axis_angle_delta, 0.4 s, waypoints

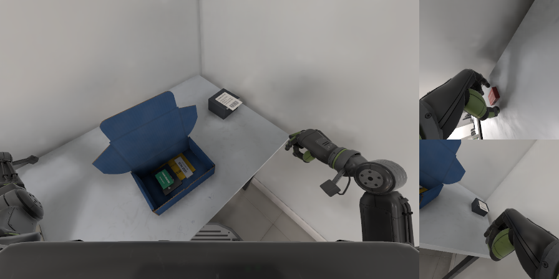R 375 -262 962, 38 19 -91, 81 42 42, 0, tips 21 44 81, 17 48 124, 6 43 74, -10 40 66, -22 39 60. L 261 831 813, -62 33 -71, -47 -88 0, 35, tips 15 -13 124, 15 -81 125, 6 -44 75, -10 -40 66, -21 -39 60. Base. Head 0 55. Camera 93 2 1419, 57 0 -82, 0 -100 0

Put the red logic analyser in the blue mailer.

right position: 0.0 0.0 0.0; thumb: 0.0 0.0 0.0; index: 0.0 0.0 0.0; middle: 0.0 0.0 0.0; ring: 0.0 -0.1 0.0; little: 0.0 -0.1 0.0
left position: -0.2 -0.3 0.1; gripper: 2.6; thumb: 0.0 -0.6 0.0; index: 0.0 0.5 0.0; middle: 0.1 0.0 0.0; ring: 0.0 -0.1 0.0; little: 0.0 0.0 -0.1
